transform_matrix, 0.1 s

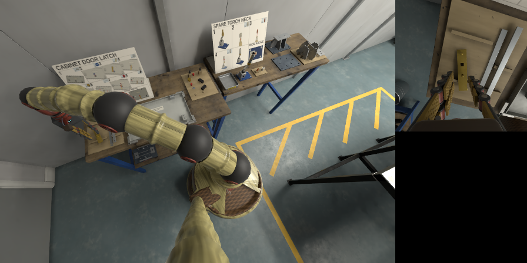R 543 577 69, -11 1 -99, 22 -97 -3, 33. Base. Camera 30 173 754, 35 -18 -92, -44 -90 1
matrix: 0.968 0.224 -0.112 0.543 0.226 -0.974 0.007 0.577 -0.107 -0.033 -0.994 0.069; gripper: 0.033
base: 0.000 0.000 0.000

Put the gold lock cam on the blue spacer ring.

matrix: 0.968 0.224 -0.112 0.543 0.226 -0.974 0.008 0.575 -0.107 -0.033 -0.994 0.059
